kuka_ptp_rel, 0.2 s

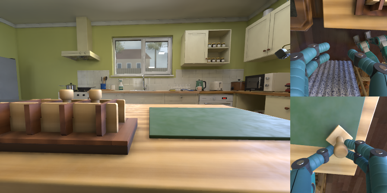R joints 121 138 -87 125 107 -94 116, 285 -496 90, 0 -1 -100, -23 -97 1, 17, tips 0 -16 145, 12 18 146, -12 18 146. L joints 137 92 -82 112 -63 102 -62, 428 289 190, 0 0 -100, -41 -91 0, 34, tips 0 26 145, 12 -25 147, -12 -25 147. Torso joints 380. Base. Head -21 4. Camera 181 -32 109, 93 -35 -8, -35 -94 0

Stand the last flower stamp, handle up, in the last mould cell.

R: PTP_REL {A1 2.75, A2 -3.53, A3 2.59, A4 2.50, A5 2.49, A6 -2.31, A7 5.20}
R: GRIP(1.8)
L: PTP_REL {A1 -0.17, A2 -0.06, A3 -0.10, A4 -0.02, A5 -0.08, A6 -0.15, A7 -0.05}
L: GRIP(34.3)
